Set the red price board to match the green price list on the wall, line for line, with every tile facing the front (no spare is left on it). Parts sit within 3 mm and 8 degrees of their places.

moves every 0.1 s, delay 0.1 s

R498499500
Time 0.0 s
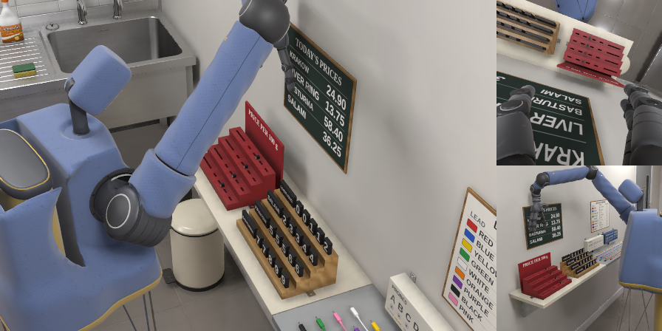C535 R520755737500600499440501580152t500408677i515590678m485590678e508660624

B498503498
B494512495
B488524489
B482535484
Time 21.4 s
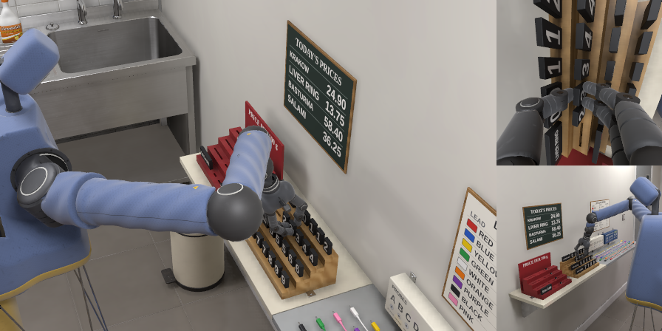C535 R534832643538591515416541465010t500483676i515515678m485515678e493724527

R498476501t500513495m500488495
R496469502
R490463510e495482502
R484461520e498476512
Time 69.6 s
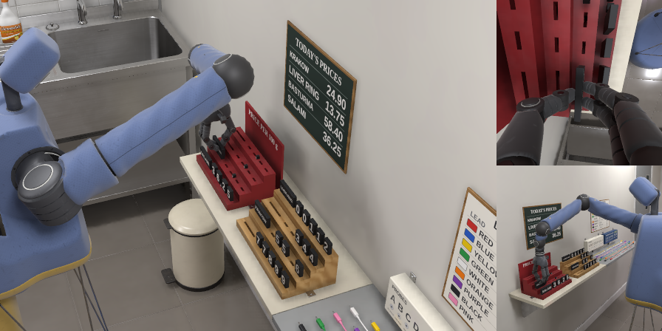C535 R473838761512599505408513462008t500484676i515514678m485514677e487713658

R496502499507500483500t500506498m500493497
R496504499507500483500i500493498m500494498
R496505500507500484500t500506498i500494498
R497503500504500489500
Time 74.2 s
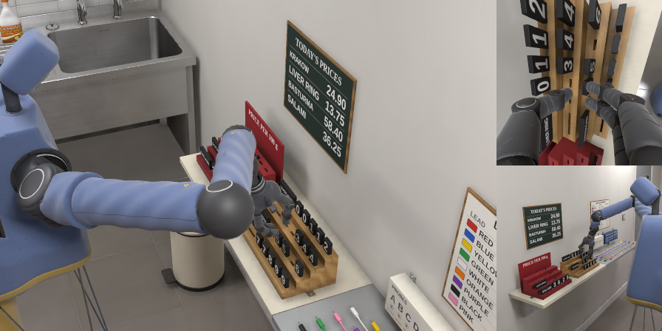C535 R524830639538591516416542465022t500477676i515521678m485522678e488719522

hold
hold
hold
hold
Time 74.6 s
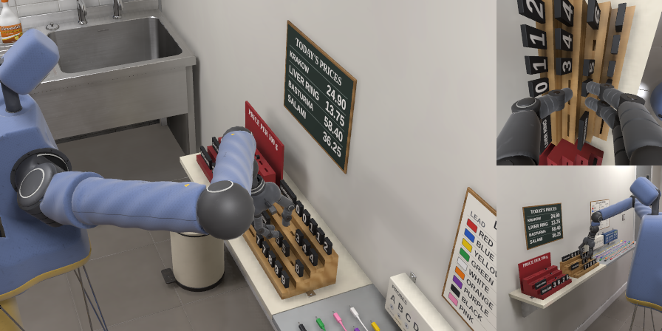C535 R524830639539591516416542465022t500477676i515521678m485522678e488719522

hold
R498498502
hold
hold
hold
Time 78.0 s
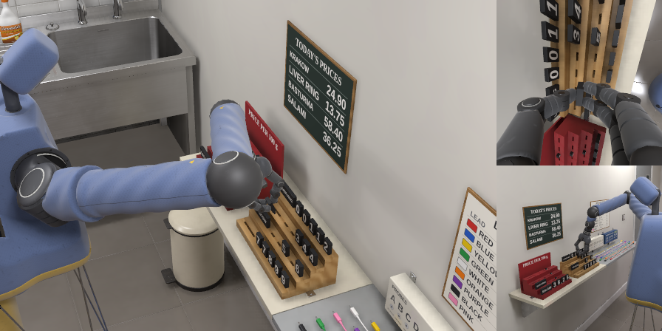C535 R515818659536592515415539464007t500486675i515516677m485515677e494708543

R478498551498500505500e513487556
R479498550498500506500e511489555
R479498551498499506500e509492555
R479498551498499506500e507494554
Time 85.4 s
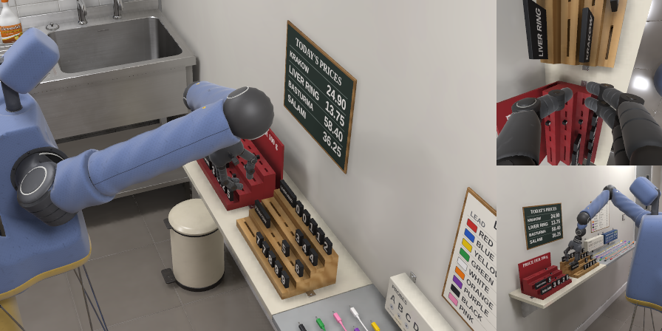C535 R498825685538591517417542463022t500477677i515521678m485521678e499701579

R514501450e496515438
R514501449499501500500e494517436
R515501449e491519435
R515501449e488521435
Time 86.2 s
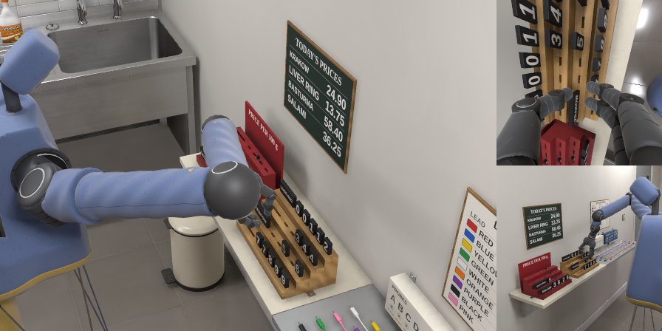C535 R512827641538591516417541464022t500477677i515521678m485521678e489717525

R514510454e477534445
R513516461e480533455
R509520476e489526473
R504519490e497517488
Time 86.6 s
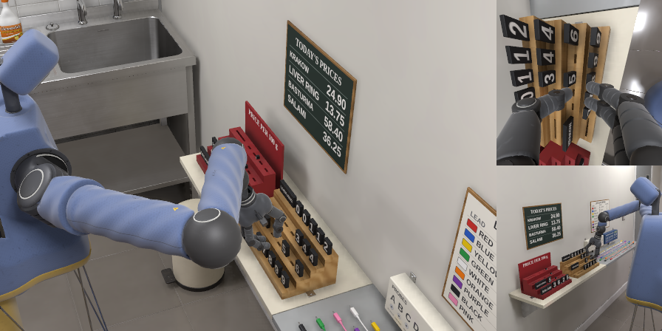C535 R518833625538591516416541464022t500477677i515521678m485521678e481729507

R501511499
hold
hold
hold
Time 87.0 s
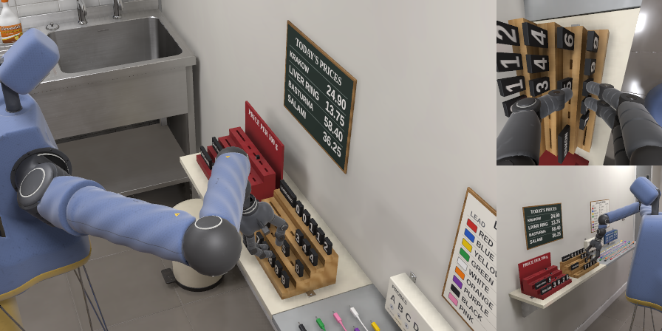C535 R519836624538591516416541464022t500477677i515521678m485521678e481730507

hold
hold
hold
R499498502
hold
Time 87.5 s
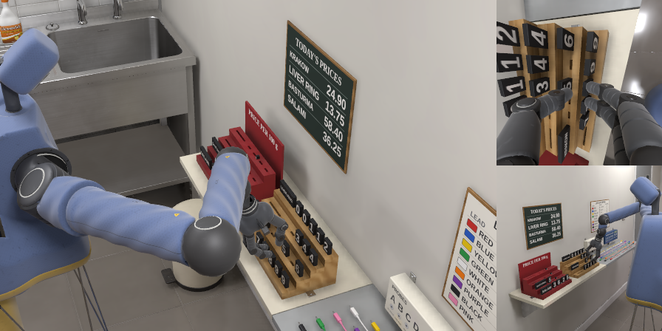C535 R519836624538591516416541464022t500477677i515521678m485521678e482730507

hold
hold
R498504499
R497510499501501500500e499516493
R498516499e501524493
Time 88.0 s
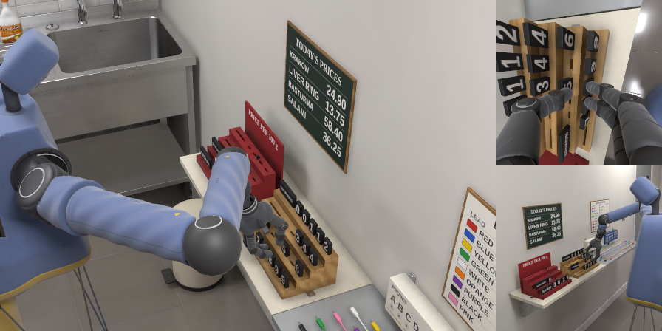C535 R519838624538591516416541464022t500477677i515521678m485521678e482732507

R498518499e502523496
R499516500
R499511501500500499500
R498505501
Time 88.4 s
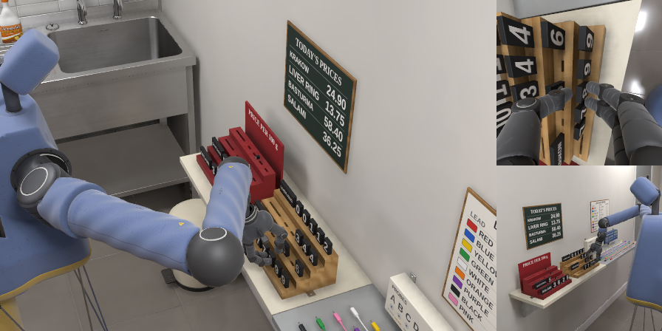C535 R519845624538591516416541465022t500477677i515521678m485521678e483738507

hold
hold
R499499500
hold
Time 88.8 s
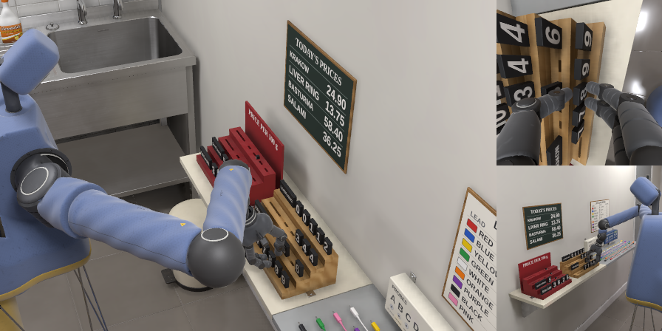C535 R519846624539591516416542465022t500477677i515521678m485521678e484738507

hold
Rt500505500i500495500m500496500
hold
Rt500505500i500494500m500496500
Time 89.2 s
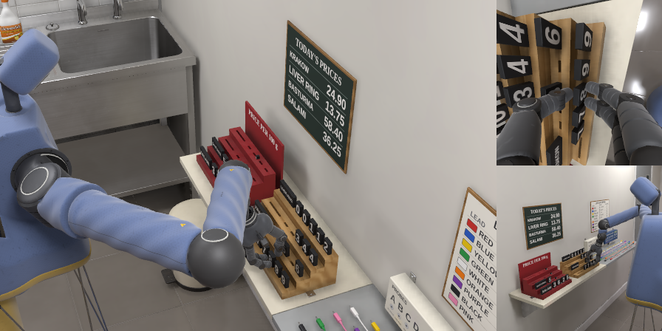C535 R519846624539591516416542465016t500480677i515518678m485519678e484738507

Rt500505500i500494500m500496500
Rt500501499i500499499m500495500
Rt500504499i500497499m500499500
Rt500509496i500493497m500495498
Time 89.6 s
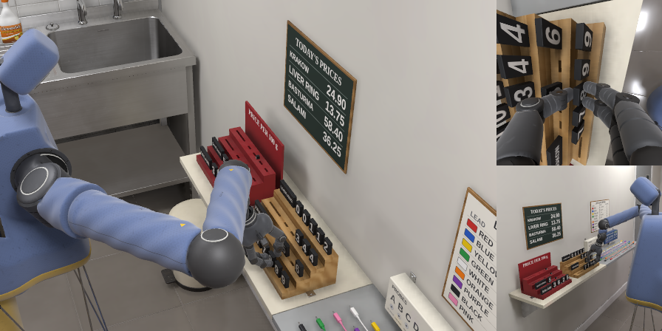C535 R519846624539591516416542465013t500480677i515516678m485516678e483738507

Rt500515494i500489496m500492496
R499495500t500516493i500488495m500490495
R498490500t500515494m500490496
R498482501
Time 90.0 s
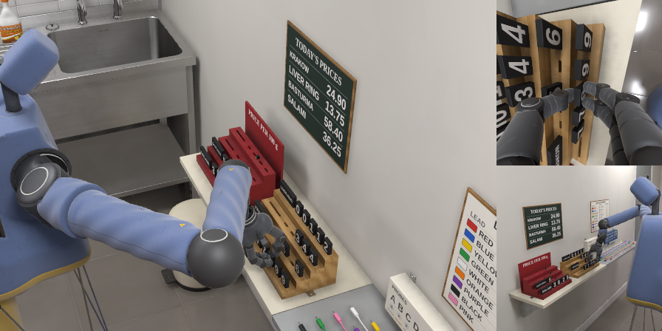C535 R518845624539591516416542465009t500484676i515516678m485516677e483738506

R498475501t500513495i500487495
R496467505e495486498
R493459513e499478506
R489460526e507470520
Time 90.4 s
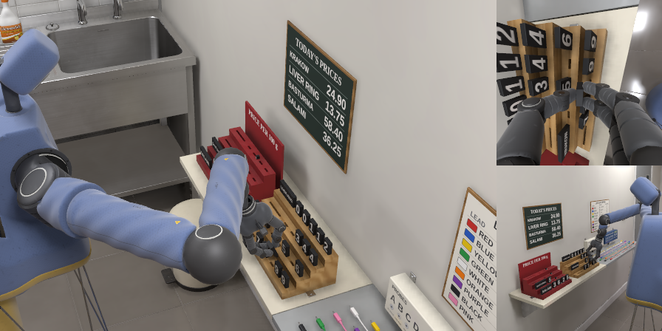C535 R517832626539591516416542465007t500485675i515514678m485515677e482731507

R486470539499500501500
R484482549498500503500
R484490553498500504500
R484494553499500504500e521476558
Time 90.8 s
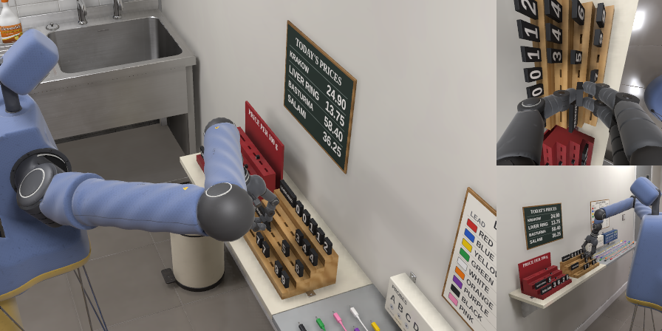C535 R511824644536592514415539464007t500485675i515514678m485515677e491718529

R484495552499500505500e517477558
R484494552498500506500
R484494553498499506500
R484495554498499506500e511488557
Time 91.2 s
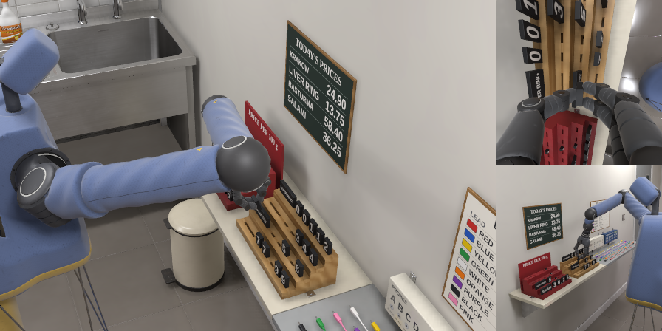C535 R505822666529595511412531463007t500485675i515514678m485515677e498708555

R484495553498500506500
R484494553498500507500t500510496m500489496
R484495553498500507500
R484495553498500506500e503497554
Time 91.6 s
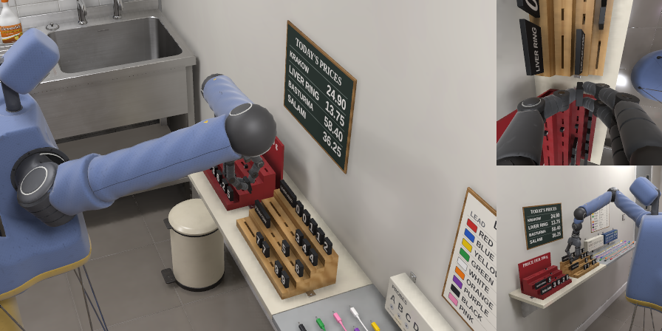C535 R498821689520598508410521462007t500485675i515514678m485515677e501704581

R484495553498499506500e500497554
R483495553498499505500e497496553
R484496553499500505500e489486554
R484498553499500504500e487487554
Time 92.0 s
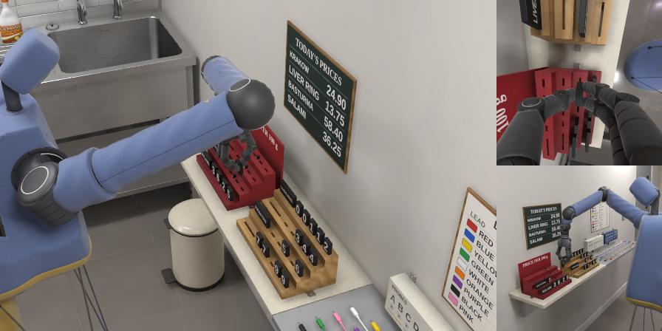C535 R492820711512599504409512462007t500485675i515514678m485515677e498700605

R484501552499500503500e491499552
R486511545500500502500e497512545
R490523534e501518535
R494527520501500500500
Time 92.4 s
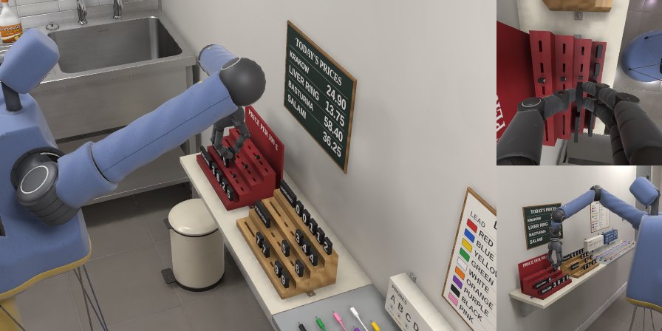C535 R486825730508600502408508461007t500485675i515514678m485515677e495702625

R497523507
R499513501
R499505499
R498500500
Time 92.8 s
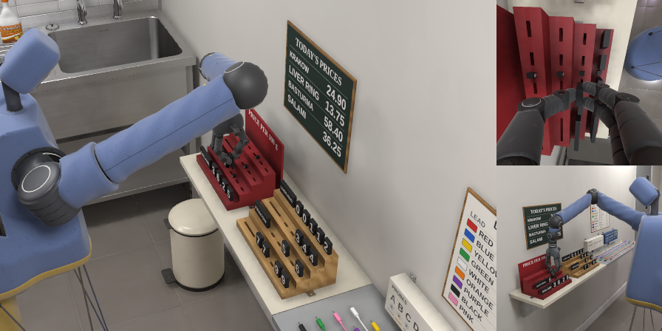C535 R486832732508600503408509461007t500485675i515514678m485515677e497706628

hold
hold
R500503500499501503500
R501506500497502506500
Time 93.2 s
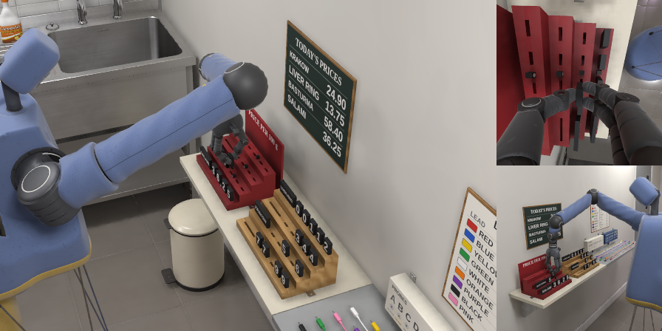C535 R486832732507600503408507462007t500485675i515514678m485515677e497707628

R501507500
R500506501
R498506500500500500500
R498505500
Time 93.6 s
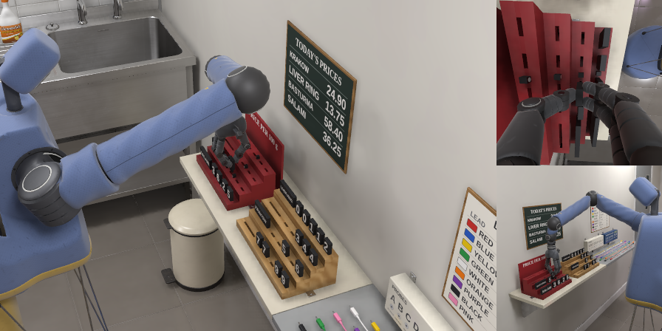C535 R486835732503600500407502463007t500485675i515514678m485515677e498710629

R498505500
R499504501
R499502501
hold
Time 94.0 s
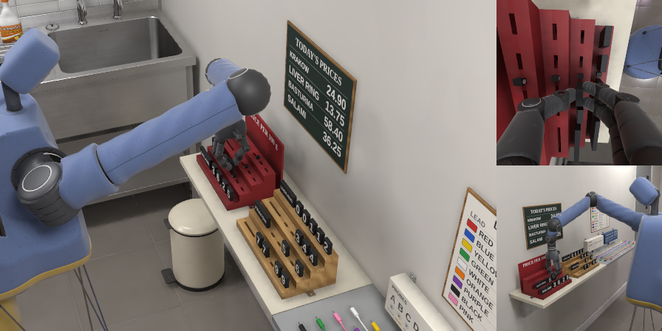C535 R486838732502600500407502463007t500485676i515514678m485515677e499711630

R498499500
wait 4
R498499500
hold
Rm500489495
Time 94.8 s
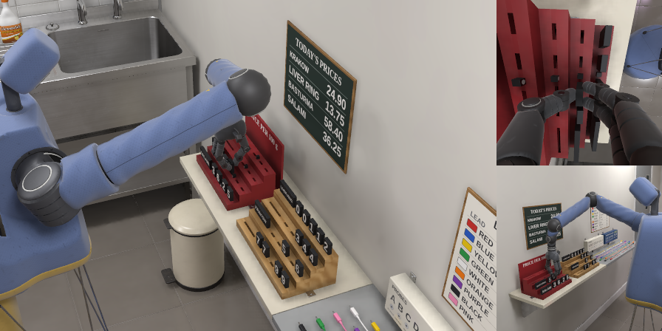C535 R486838732502600501407503463007t500485676i515514678m485515677e499711630

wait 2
R498500500503500493500t500508497i500490496m500490496
R497502500505500486500t500506498i500491497m500491496e497493501
R495503499507500483500t500506498i500492497m500492497
R495503499507500482500t500506498m500493497
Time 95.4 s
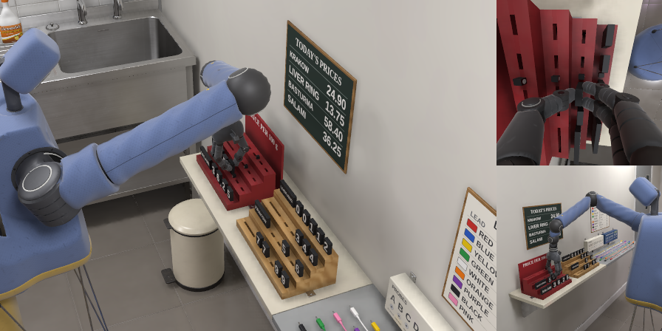C535 R486838732515599505408516463007t500484676i515514677m485514677e498709630

R496505499507500482500t500506498i500494498m500494498e493492511
R496504499507500484500e492493514
R498502500505500490500m500495498
Ri500495498
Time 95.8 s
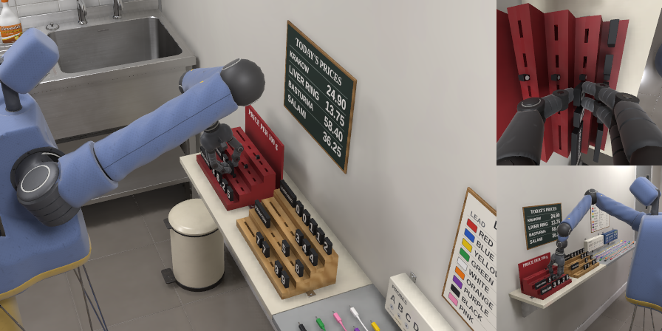C535 R485840731537592515415540466009t500482677i515514677m485514677e495705635

Rt500507497i500495499
hold
Rt500505498i500497499m500497499
Rt500502500i500499500m500499500
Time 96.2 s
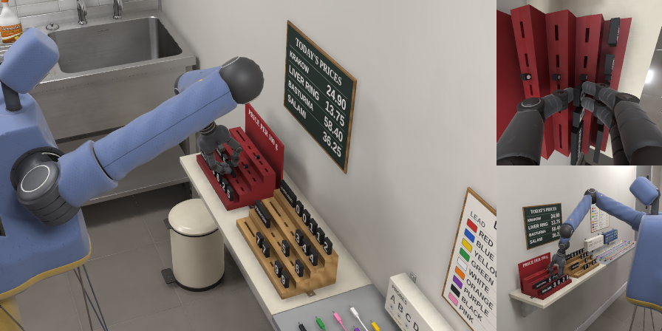C535 R485840731538591516415541466009t500482677i515514677m485514676e495705635

Rt500499500i500501500m500501500
Rt500497500i500502500m500502500
Rt500496500i500503500m500503500
Rt500494500i500503500m500504500
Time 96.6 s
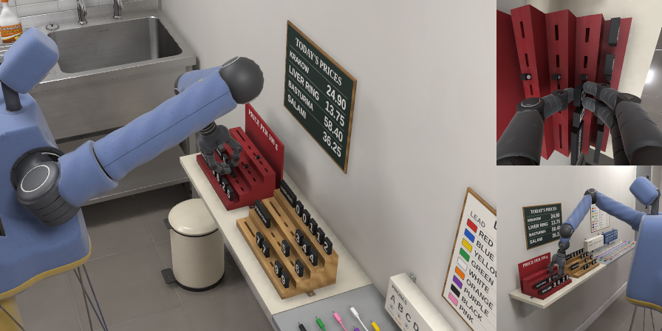C535 R485840731538591516415541466012t500483676i515517677m485517676e495705635

Ri500503500
Rt500492502
R499498500t500492502i500501500m500498500
R499492500t500491503m500498500
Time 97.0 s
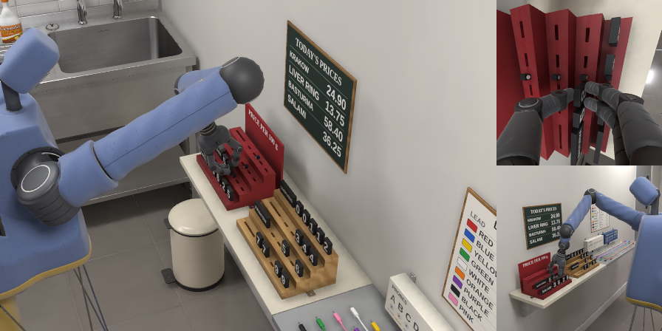C535 R485840731538591516415541466016t500481676i515520677m485520677e495705635

R500484500t500490503
R500472498t500495501
R500463494t500501499i500501500m500502501
R506462481t500504498m500503501e496478470
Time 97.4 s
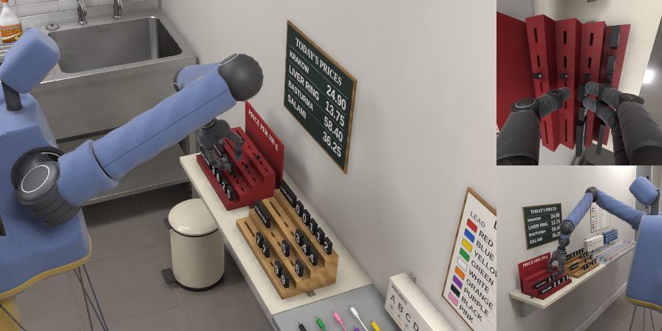C535 R485830730538591516415541466023t500473678i515520677m485518677e493699630

R514469467i500502501m500503501
R520480458
R523489454499500500500t500501500e509498446
R524495453e508501447
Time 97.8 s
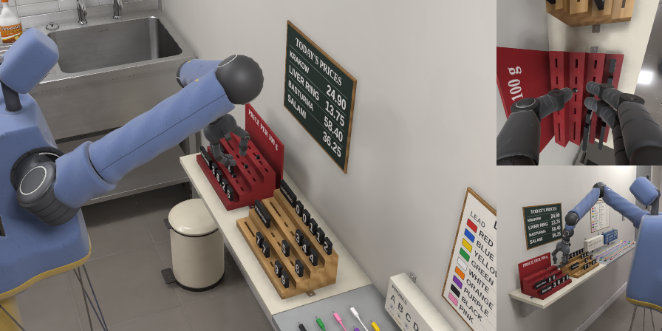C535 R493821713538591516415541466022t500476676i515521678m485521678e495694609

R524494454e507503445
R523495454e506506443
R523495453e503508441
R523495453e501509441
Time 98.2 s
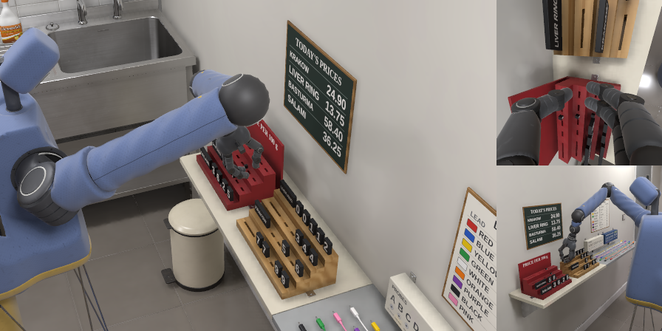C535 R504819694538591516415541466022t500477676i515521678m485521678e497695585

R524495453e499510441
R524495453e497512441
R523495453499499499500e494514441
R523494453e492515441
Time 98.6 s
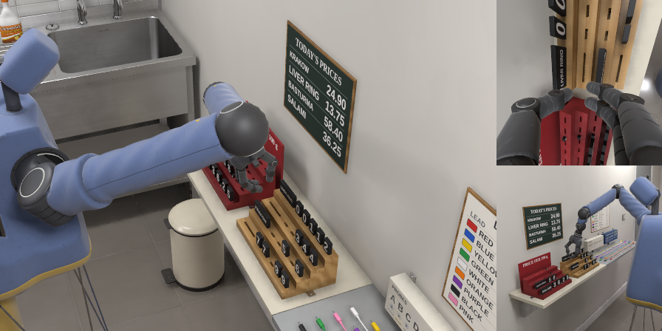C535 R515818673538591516416541465022t500477676i515521678m485521678e495700560

R524495453e490517443
R524495453e488518444
R524495453e486520445
R523495453499500500500e485521447
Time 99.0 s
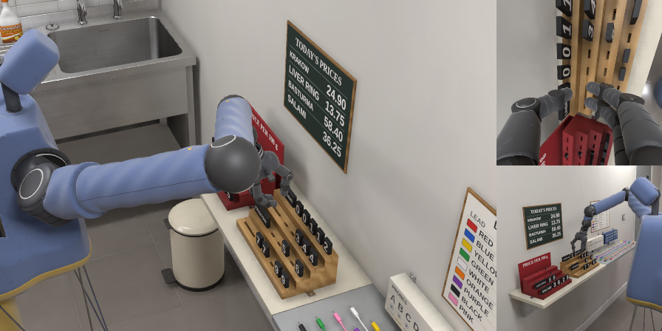C535 R526816653538591516416542465022t500477676i515521678m485521678e490706536

R523495453e483521450
R523496453e482523452
R524498454e483526456
R523503457e484527460
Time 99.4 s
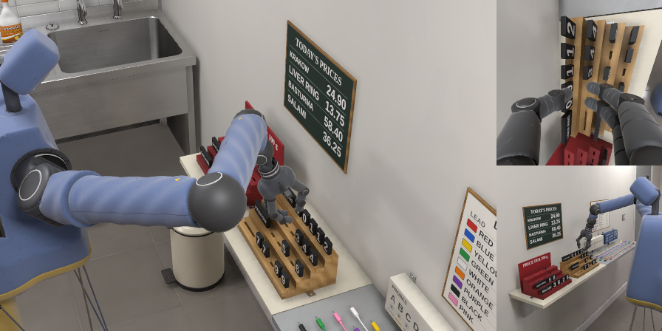C535 R536815633538591516416541464022t500477676i515521678m485521678e482715516

R520511463e489533466
R514517476e497534479
R507518489
R501510498
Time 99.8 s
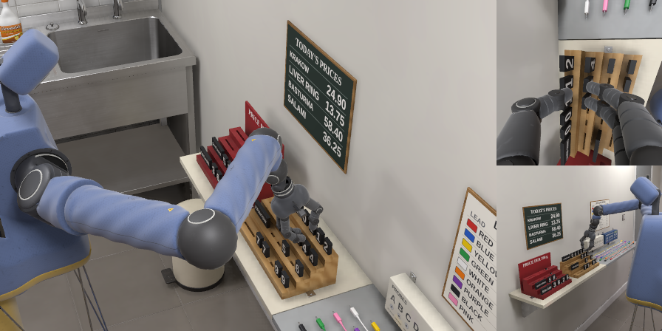C535 R543822622538591516416541464022t500477676i515521678m485521678e480727506

hold
R497498501
hold
R499500500
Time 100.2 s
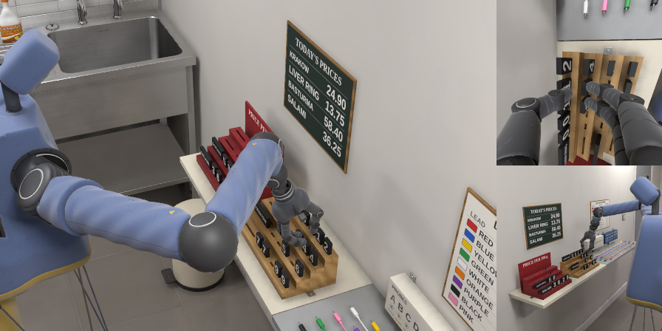C535 R543822622538591516416541465022t500477676i515521678m485521678e480727506

R500505501
R499511502
R499515502500500499500
R499516501e503516497
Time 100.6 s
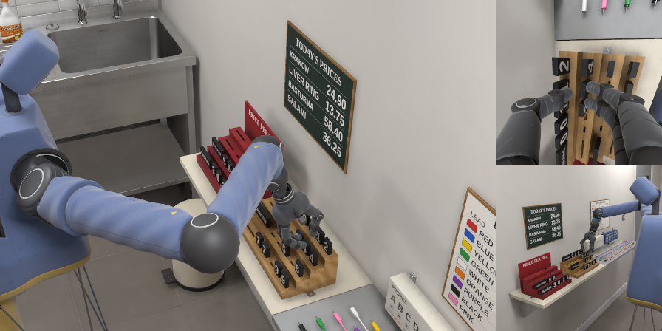C535 R543827622538591515416541465022t500477676i515521678m485521678e481729507

R499516500e503519496
R499512500e502517496
R498506500e500511496
hold
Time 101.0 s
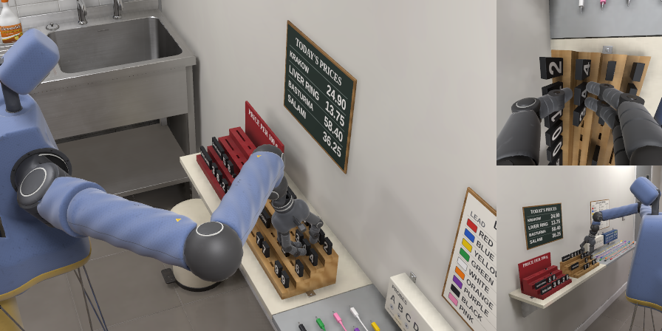C535 R543833622539591515416542464022t500477676i515521678m485521678e482734506

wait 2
R499498501
hold
R499498501
hold
